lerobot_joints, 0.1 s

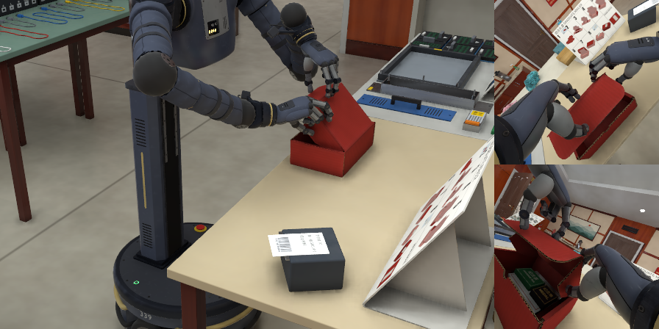R joints 80 54 -124 122 120 42 -41, 485 -72 932, 49 56 -67, 57 38 73, 44, tips 15 18 125, 24 77 126, 7 77 125, -10 40 66, -22 39 59. L joints 34 15 -44 134 14 -107 39, 440 33 984, 13 -4 -99, -94 30 -13, 56, tips 15 -11 124, 24 -82 126, 7 -82 126, -10 -41 66, -21 -39 60. Torso joints 701. Base. Camera 1098 -1535 1624, -44 77 -46, 87 50 1
{"right_j1.pos": 79.8, "right_j2.pos": 54.2, "right_j3.pos": -124.0, "right_j4.pos": 122.0, "right_j5.pos": 119.8, "right_j6.pos": 42.1, "right_j7.pos": -41.3, "right_grip.pos": 46, "right_thumb_x.pos": 15.0, "right_thumb_y.pos": 17.5, "right_thumb_z.pos": 125.1, "right_index_x.pos": 24.0, "right_index_y.pos": 76.6, "right_index_z.pos": 125.5, "right_middle_x.pos": 6.6, "right_middle_y.pos": 76.9, "right_middle_z.pos": 125.4, "right_ring_x.pos": -9.9, "right_ring_y.pos": 40.4, "right_ring_z.pos": 66.0, "right_little_x.pos": -21.6, "right_little_y.pos": 38.9, "right_little_z.pos": 59.4, "left_j1.pos": 34.4, "left_j2.pos": 15.1, "left_j3.pos": -43.9, "left_j4.pos": 133.7, "left_j5.pos": 13.5, "left_j6.pos": -107.4, "left_j7.pos": 38.5, "left_grip.pos": 59, "left_thumb_x.pos": 15.1, "left_thumb_y.pos": -10.9, "left_thumb_z.pos": 124.3, "left_index_x.pos": 23.8, "left_index_y.pos": -82.2, "left_index_z.pos": 125.9, "left_middle_x.pos": 6.7, "left_middle_y.pos": -82.1, "left_middle_z.pos": 125.6, "left_ring_x.pos": -9.8, "left_ring_y.pos": -40.6, "left_ring_z.pos": 65.7, "left_little_x.pos": -21.2, "left_little_y.pos": -39.0, "left_little_z.pos": 59.6, "t1.pos": 700.6, "forward.pos": 0.0, "left.pos": 0.0, "turn_left.pos": 0.0}

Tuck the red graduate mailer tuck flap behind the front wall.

{"right_j1.pos": 79.7, "right_j2.pos": 54.1, "right_j3.pos": -124.0, "right_j4.pos": 122.0, "right_j5.pos": 119.8, "right_j6.pos": 42.1, "right_j7.pos": -41.3, "right_grip.pos": 44, "right_thumb_x.pos": 16.0, "right_thumb_y.pos": 17.6, "right_thumb_z.pos": 124.1, "right_index_x.pos": 23.0, "right_index_y.pos": 72.6, "right_index_z.pos": 125.5, "right_middle_x.pos": 7.4, "right_middle_y.pos": 77.2, "right_middle_z.pos": 125.7, "right_ring_x.pos": -9.9, "right_ring_y.pos": 40.6, "right_ring_z.pos": 65.8, "right_little_x.pos": -21.2, "right_little_y.pos": 39.3, "right_little_z.pos": 59.2, "left_j1.pos": 33.2, "left_j2.pos": 15.9, "left_j3.pos": -44.3, "left_j4.pos": 133.6, "left_j5.pos": 12.9, "left_j6.pos": -105.9, "left_j7.pos": 38.5, "left_grip.pos": 59, "left_thumb_x.pos": 14.8, "left_thumb_y.pos": -10.5, "left_thumb_z.pos": 124.4, "left_index_x.pos": 23.8, "left_index_y.pos": -82.8, "left_index_z.pos": 125.7, "left_middle_x.pos": 6.8, "left_middle_y.pos": -82.2, "left_middle_z.pos": 125.6, "left_ring_x.pos": -9.8, "left_ring_y.pos": -40.5, "left_ring_z.pos": 65.0, "left_little_x.pos": -21.0, "left_little_y.pos": -39.0, "left_little_z.pos": 59.7, "t1.pos": 700.5, "forward.pos": 0.0, "left.pos": -0.1, "turn_left.pos": 0.0}
